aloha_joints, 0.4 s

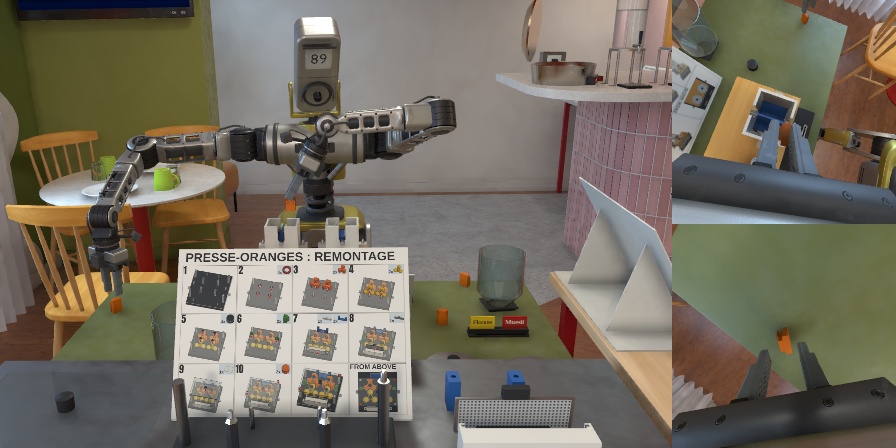R joints 91 82 -116 80 95 -65 -151, 369 -551 70, 0 0 -100, 54 84 0, 35. L joints 115 26 -95 117 109 -56 7, 338 -55 325, 7 -50 -86, -99 -12 -1, 14. Torso joints 351. Base. Camera 1909 116 762, -95 -3 -31, -3 100 -2
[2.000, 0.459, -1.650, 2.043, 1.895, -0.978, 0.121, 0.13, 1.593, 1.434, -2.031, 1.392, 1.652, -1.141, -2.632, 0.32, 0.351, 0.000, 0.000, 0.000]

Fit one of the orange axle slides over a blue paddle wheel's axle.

[1.940, 0.395, -1.643, 2.024, 1.898, -0.965, 0.031, 0.07, 1.593, 1.434, -2.031, 1.392, 1.653, -1.141, -2.633, 0.32, 0.351, 0.000, 0.000, 0.000]
